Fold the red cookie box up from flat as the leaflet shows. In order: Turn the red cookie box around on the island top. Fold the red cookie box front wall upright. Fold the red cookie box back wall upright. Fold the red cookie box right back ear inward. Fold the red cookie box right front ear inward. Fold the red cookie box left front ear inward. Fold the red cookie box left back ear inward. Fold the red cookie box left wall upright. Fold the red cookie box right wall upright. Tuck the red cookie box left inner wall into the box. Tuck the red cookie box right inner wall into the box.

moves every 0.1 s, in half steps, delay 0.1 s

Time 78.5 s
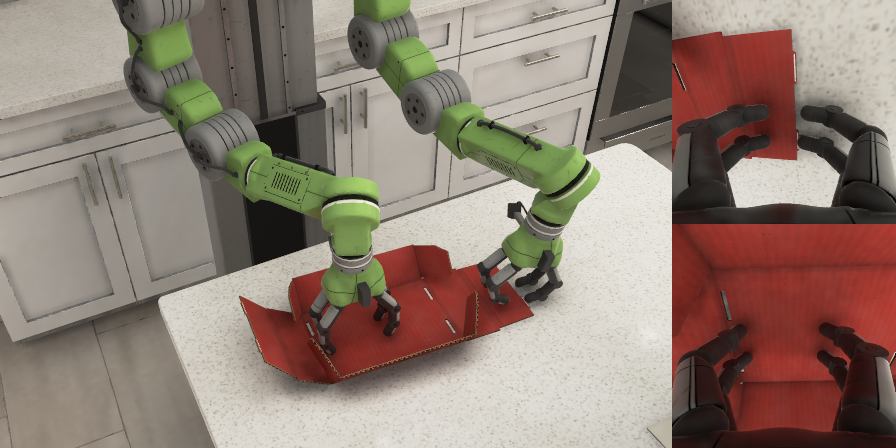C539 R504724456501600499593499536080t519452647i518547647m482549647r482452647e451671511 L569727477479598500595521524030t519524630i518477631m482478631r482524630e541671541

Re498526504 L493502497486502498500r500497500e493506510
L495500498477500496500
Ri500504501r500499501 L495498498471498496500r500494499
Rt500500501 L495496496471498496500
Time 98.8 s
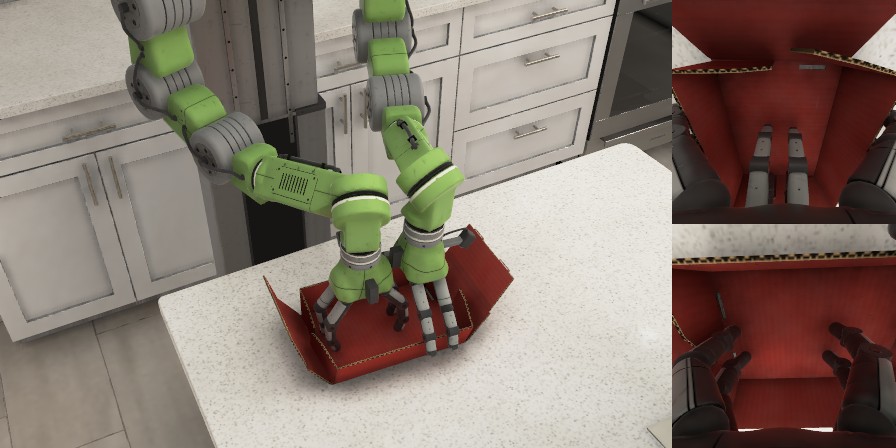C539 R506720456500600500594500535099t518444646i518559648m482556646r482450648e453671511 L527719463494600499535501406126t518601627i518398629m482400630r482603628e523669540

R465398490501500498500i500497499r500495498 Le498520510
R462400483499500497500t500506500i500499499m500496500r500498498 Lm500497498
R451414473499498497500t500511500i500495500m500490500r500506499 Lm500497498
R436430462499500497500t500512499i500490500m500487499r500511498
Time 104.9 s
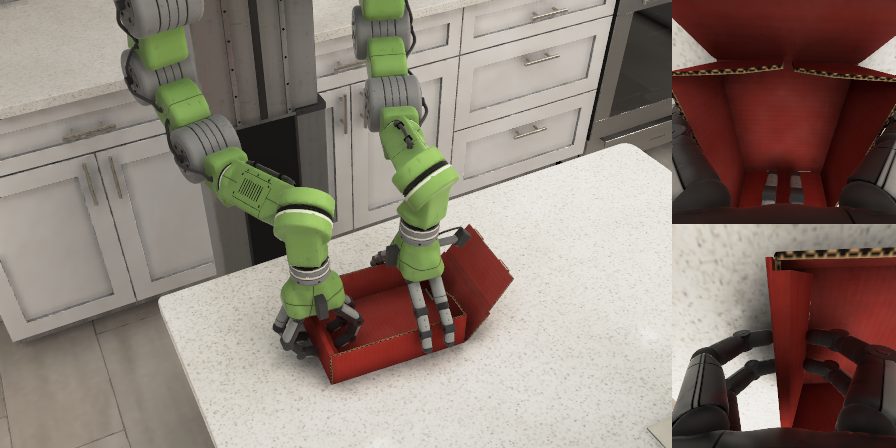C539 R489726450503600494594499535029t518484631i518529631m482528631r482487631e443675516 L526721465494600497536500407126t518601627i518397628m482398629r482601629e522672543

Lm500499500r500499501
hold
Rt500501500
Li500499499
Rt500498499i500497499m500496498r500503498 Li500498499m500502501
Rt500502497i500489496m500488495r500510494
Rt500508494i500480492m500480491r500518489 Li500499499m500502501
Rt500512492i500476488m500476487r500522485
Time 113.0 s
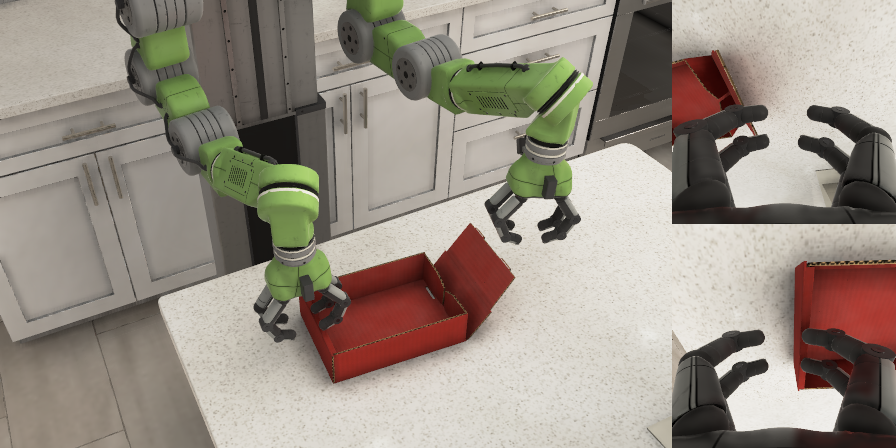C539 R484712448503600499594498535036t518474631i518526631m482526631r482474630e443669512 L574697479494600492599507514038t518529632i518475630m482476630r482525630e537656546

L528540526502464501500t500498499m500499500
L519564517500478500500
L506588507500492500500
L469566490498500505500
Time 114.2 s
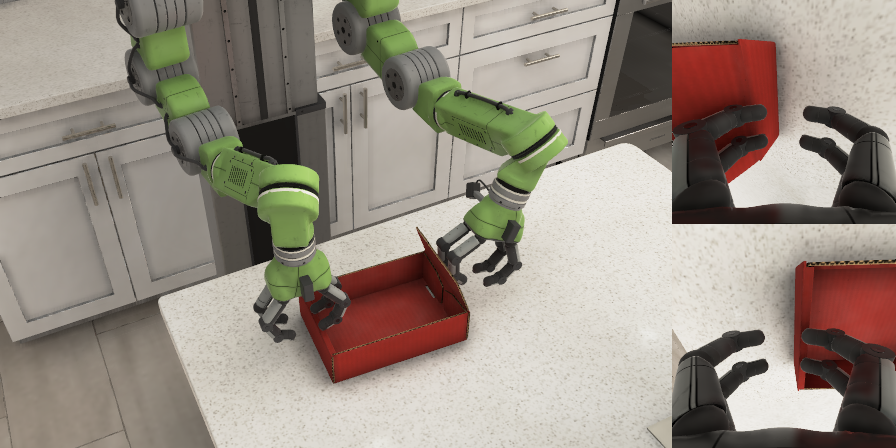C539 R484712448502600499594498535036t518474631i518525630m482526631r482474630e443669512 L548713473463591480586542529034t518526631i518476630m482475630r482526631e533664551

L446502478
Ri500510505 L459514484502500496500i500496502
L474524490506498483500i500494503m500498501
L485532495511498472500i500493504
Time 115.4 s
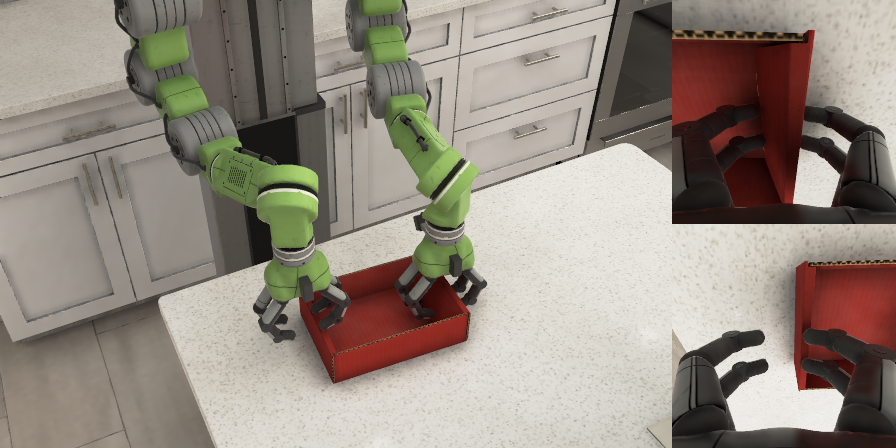C539 R484712448503600499594498535038t518474631i518527630m482527630r482474630e443669512 L539725469501600494594501535040t518523630i518467633m482472631r482523631e524668549

Lm500501500r500495500
L504500502m500501500r500495500
Rm500501502 L504500502t500499500m500501500r500495500
Rm500501502 Lr500495500
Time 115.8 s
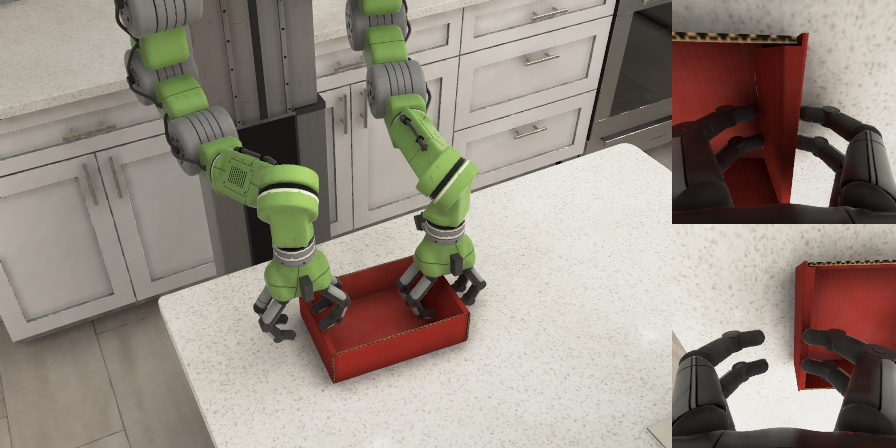C539 R484712448503600499594498535037t518474631i518527630m482527630r482474630e443669512 L540725470502600493593500536038t518521630i518467632m482471631r482517630e524669549

Lt500499500m500501499r500495500
Lt500499500r500495500
Rm500500502 Lt500502500i500502500m500503499r500498499
Ri500508507 Lt500498498i500510497m500511496r500492495
Lt500492495i500519493m500520492r500485490
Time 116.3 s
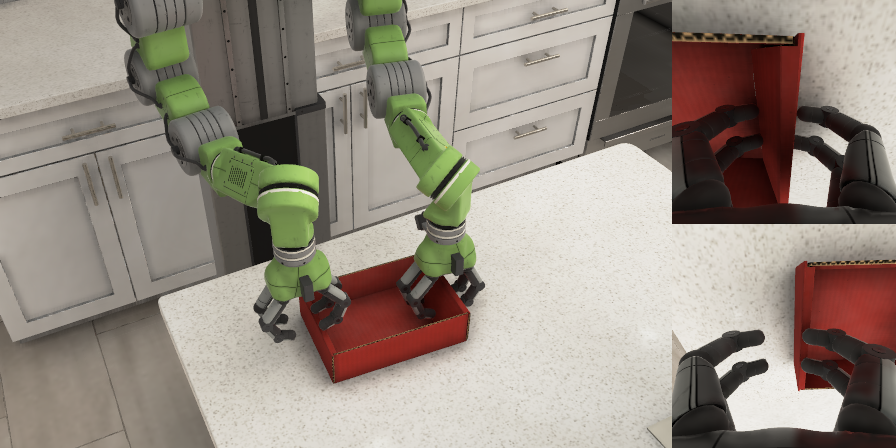C539 R484712448502600499593498535037t518474631i518526630m482527630r482474630e443669512 L540725470502600494593500536037t518520631i518467632m482469631r482513631e524669549

Lt500487492i500525488m500525487r500479485
Lt500490494i500520490m500521489r500480486
Ri500509506 Lt500495498i500517492m500518490
Ri500510506 Lt500498500i500509497m500512495r500482489
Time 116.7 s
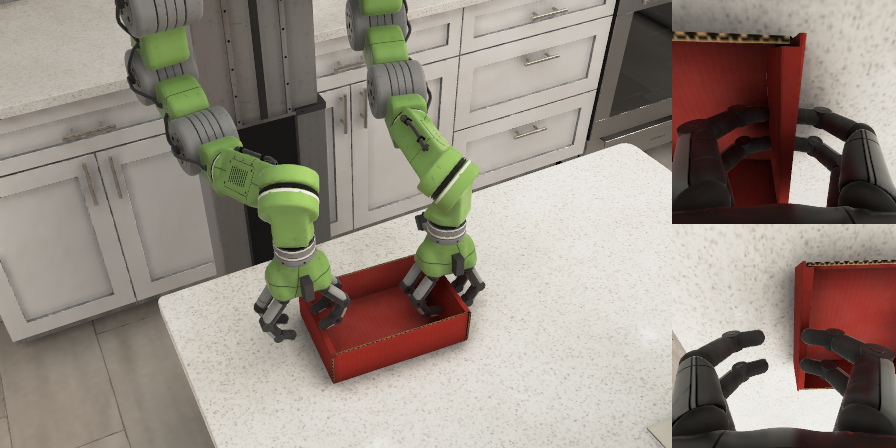C539 R484712448502600499593498535036t518474631i518525630m482525631r482474630e443669512 L541726470502600494593500536014t518511625i518482627m482482627r482510628e524669549

Ri500511506 Lt500494500i500509497m500513496r500479489
Ri500512506m500503501 Li500509496
Lt500494498m500513494r500478487
Ri500512506m500503501 Li500509493m500513492r500478485
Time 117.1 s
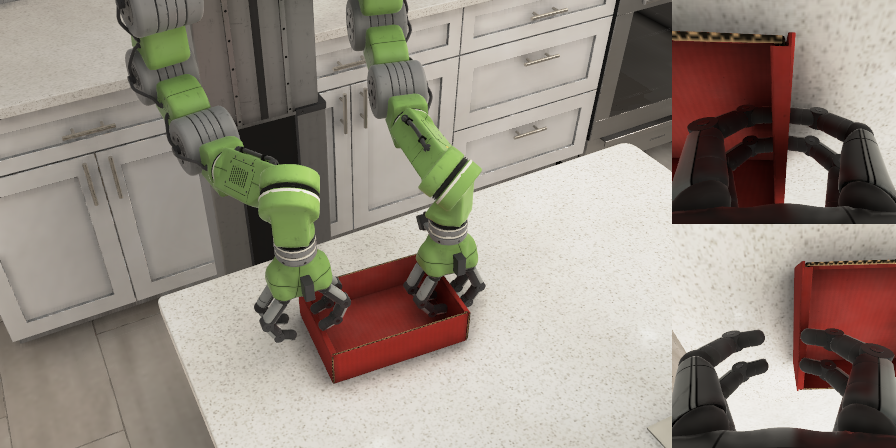C539 R484712448502600499593498535035t518474631i518525630m482525631r482474630e444669512 L541726470502600494593500536006t518509626i518487627m482487626r482508629e524669549

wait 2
Ri500512506 Lt500496497i500508495m500511494r500482488
Rm500503502 Lt500498499i500503498m500505498r500492496
Lt500501500i500499500m500500501r500500501
Lm500499500r500501500
Ri500512507 Lt500502500i500498500m500498500r500502500
Lt500502500i500497500m500497499r500501499
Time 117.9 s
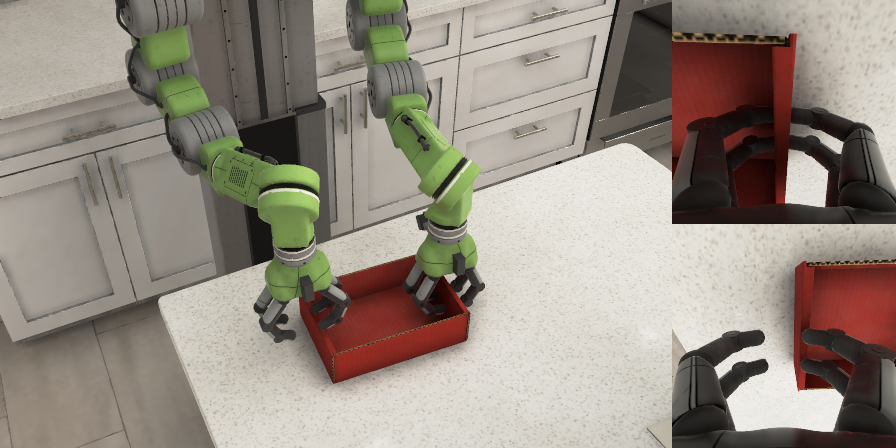C539 R484712448502600499594498535037t518474631i518526630m482526631r482474630e443669511 L541726470502600494593500536008t518510627i518486627m482486628r482510631e524669549

Lt500506500i500494500m500494500r500505499
Lt500514502i500488502m500488502r500516499
Lt500516503i500489503m500489503r500518499
Lt500510503i500493503m500493503r500513500
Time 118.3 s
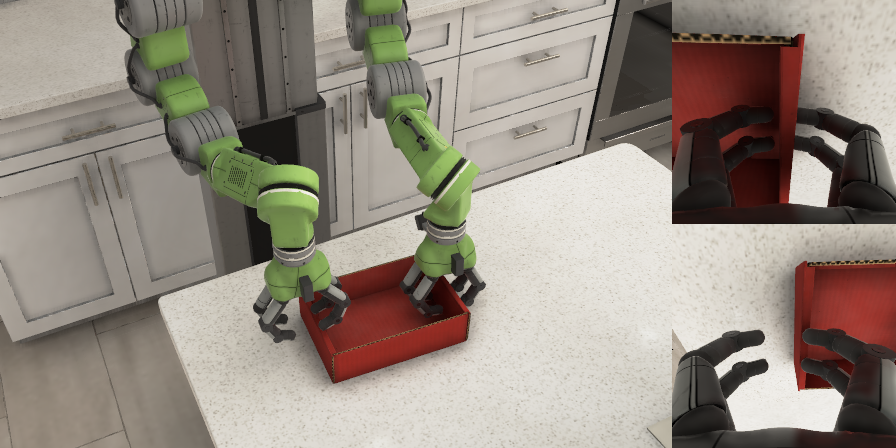C539 R484712448502600499594498535037t518474631i518527630m482527631r482474630e443669511 L540726470502600494593500536021t518517627i518480627m482481627r482516630e524669549

Lt500503502i500498502m500498502r500504501
Rm500501501 Lr500499501
hold
Lr500498500
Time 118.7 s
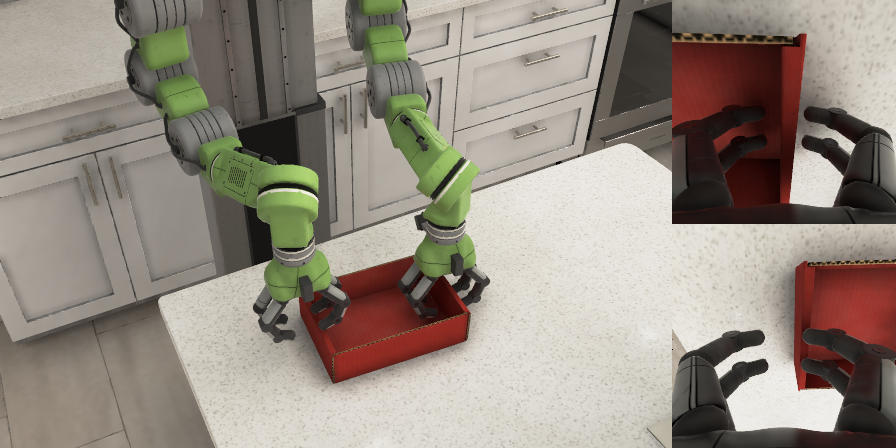C539 R484712448502600499594498535037t518474631i518527630m482527631r482474630e443669511 L540726470502600494593500536037t518527631i518474630m482474630r482528630e524669549

L500496500
L500472500
L503442499
L504428500504500502500
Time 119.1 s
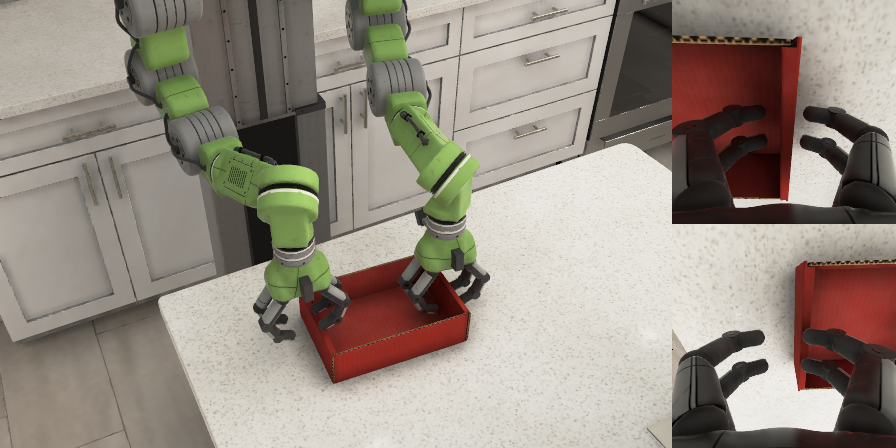C539 R484712448502600500594498535037t518474631i518527630m482527631r482474630e443669511 L540723470502600494593500536036t518526631i518474630m482474631r482526630e524668549

L510432502507500503500
Rm500500501 L522456506508500502500
L533486510508500502500
L524510509
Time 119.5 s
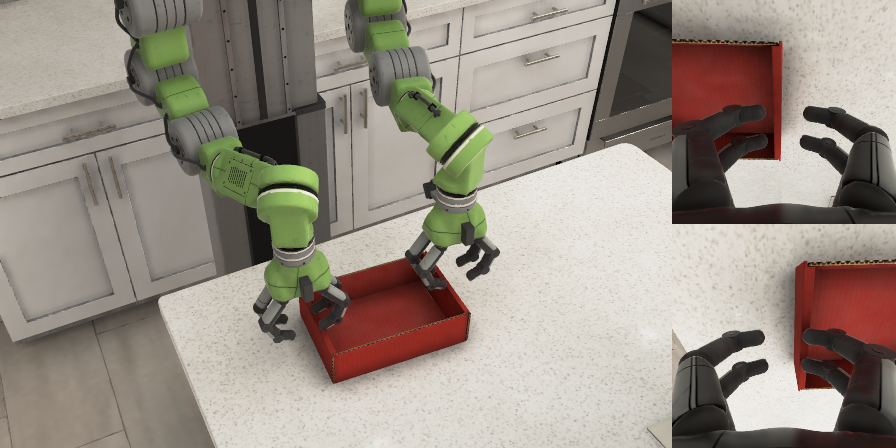C539 R484712448502600500594498535037t518474631i518527630m482527631r482474630e443669511 L544710471501600498593500536036t518526631i518474630m482474631r482526630e526661547

L509522504
L500522500
L498518499
L500516500500500500500m500499501
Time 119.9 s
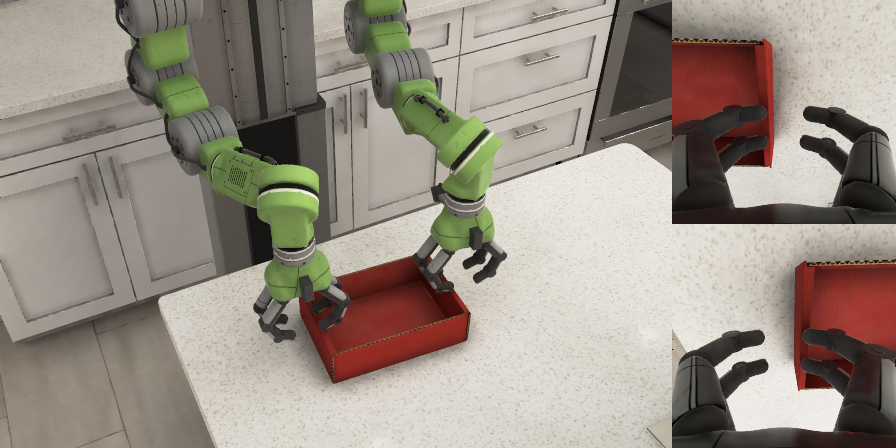C539 R484712448502600499594498535037t518474631i518526630m482526631r482474630e443669511 L546712472500600499593500535035t518526631i518475629m482475630r482526630e527661546

hold
Li500498503m500498502
Ri500511506 Lm500497503
R500516504t500498500i500514506m500502501r500497500 L502512501t501502500i500495504m500494503r500502500
R500496504t500496500i500516506m500504501r500496500 L502492501t501504500i500492504m500492503r500504500e500508496
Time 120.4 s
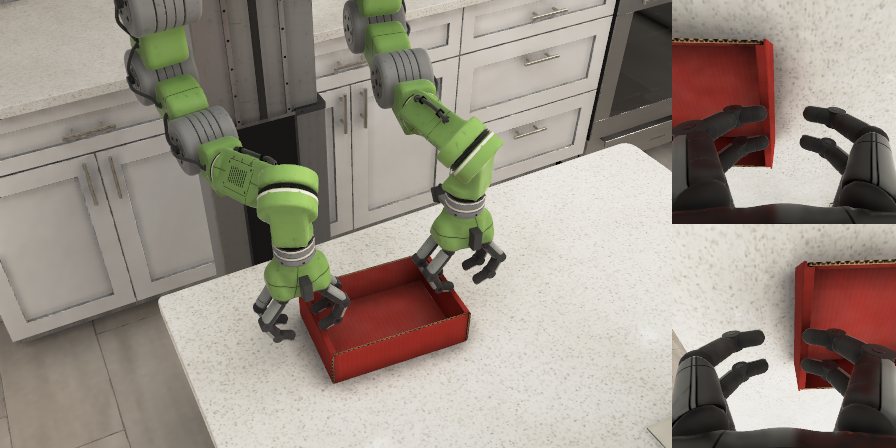C539 R484712448503600499594498535037t518474631i518527631m482527631r482474630e444669511 L545713472500600498594501535035t518526631i518475628m482476629r482526630e527662546

R498470504t500498500i500515505m500503500r500498500 L504466502501500498500t500502500i500493504r500502500e500500496
R484446506493500501500t500495502i500519505m500507502r500494503e502482501 L511442514495500496500t500505502i500488505m500491503r500506503e499492511
R464432512488500497500t500492507i500506506m500511509r500489510e479486528 L522432534489500495500t500508507i500489509m500490509r500510510e500500529
R438444520485500495500t500485515i500503510m500510513r500489514e466494541 L533444557489500495500t500514514i500488513m500487514r500515515e501516542
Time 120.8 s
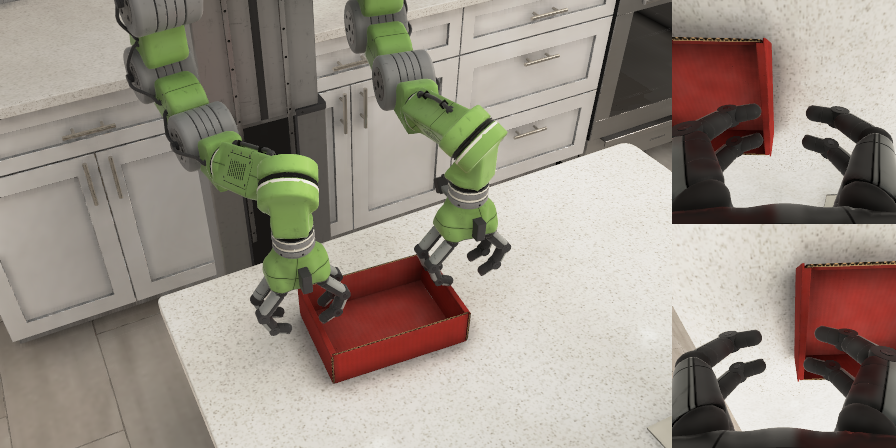C539 R483706448501600498594499535056t518470631i518542636m482530632r482471631e443666512 L547706472501600497594500535046t518530631i518467633m482468632r482529631e527661547

R424458522486500496500t500485513i500502508m500513512r500486512 L542458567489500495500t500514513i500491510m500489511r500514512
R427474520490500498500i500502505m500509507r500490507 L542474563491500496500i500494506m500493507r500510507
R440480512493500497500i500501502r500494503 L538480551491500496500m500497502
R453488507495500498500 L534488537495500498500
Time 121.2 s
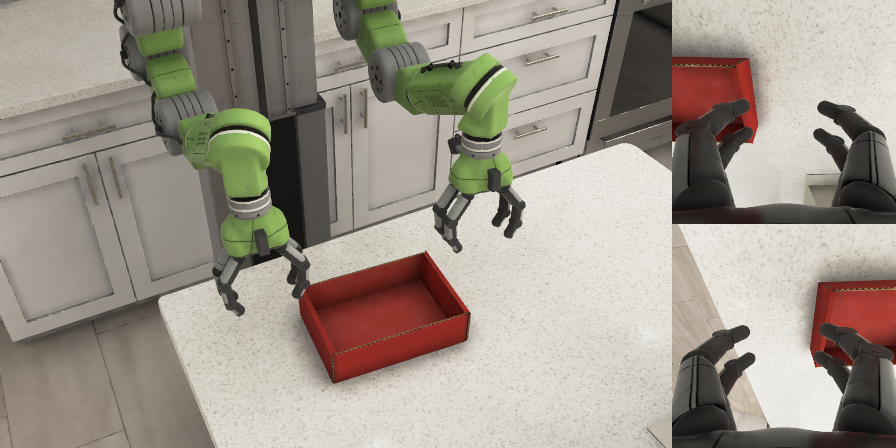C539 R469696452505599488594499535078t518454646i518548646m482546646r482454646e435666522 L555696485504599488594500535076t519546646i518454646m482453646r482546646e526664558

R463490505496500500500 L524492529496500498500
R479494503497500501500 L514494517t500501500
Re501512498 Le502512501
R498500504 Lt500501500
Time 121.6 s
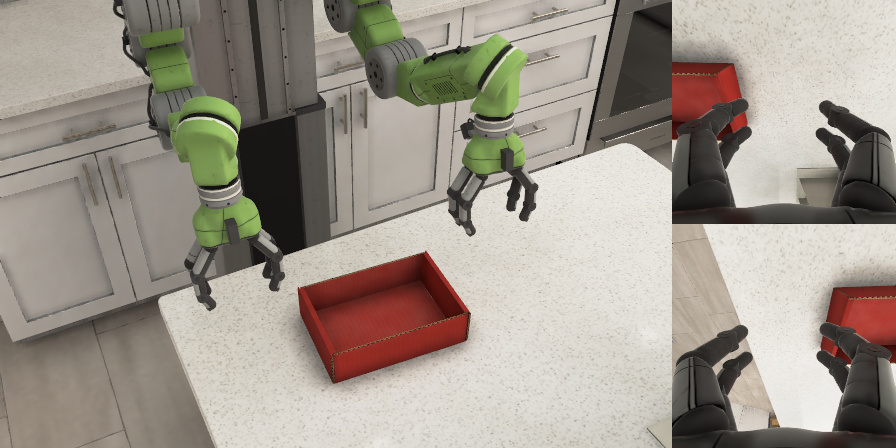C539 R461694452507599485594499535080t518452646i518548647m482548646r482452647e432667527 L561694490505599484594501535079t519547647i518452646m482452646r482549647e526665563

L497500503
hold
hold
hold
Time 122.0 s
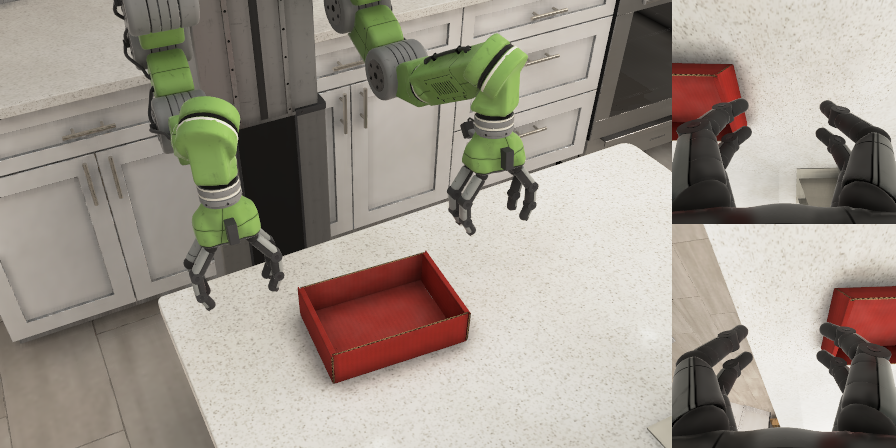C539 R461694452506599485594499535080t518452646i518548647m482548646r482452647e432668526 L561694491506599484594500535079t519548647i518452646m482452646r482549647e526666563

hold
hold
hold
hold
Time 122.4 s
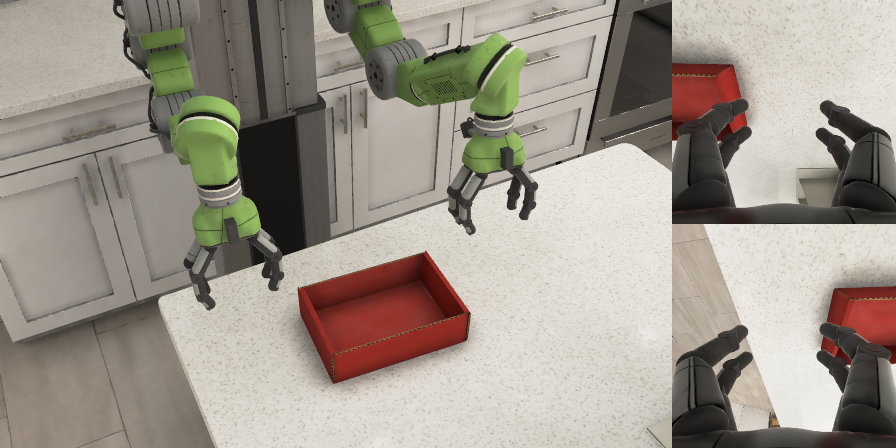C539 R461694453506599485594499535080t518452646i518548647m482548646r482452647e432668526 L561694491506599484594500535079t519548647i518452646m482452646r482549647e526666563

hold
hold
hold
hold
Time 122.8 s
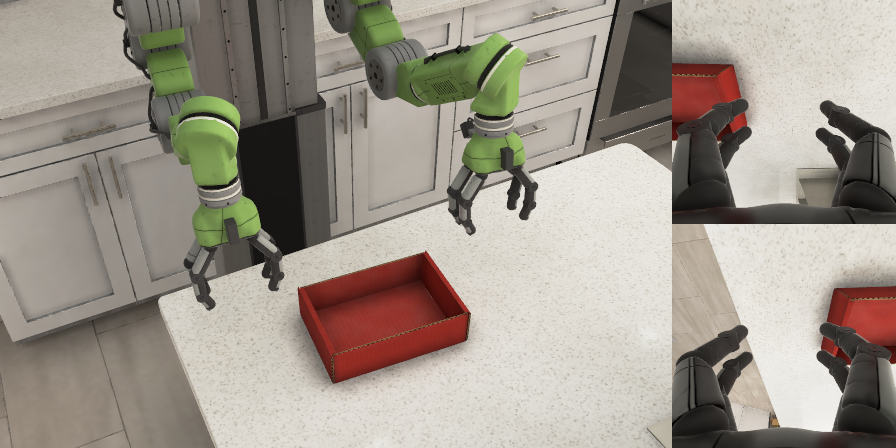C539 R461694453506599485594499535080t518452646i518548647m482548646r482452647e432668526 L561694491506599484594500535079t519548647i518452646m482452646r482549647e526666563

done
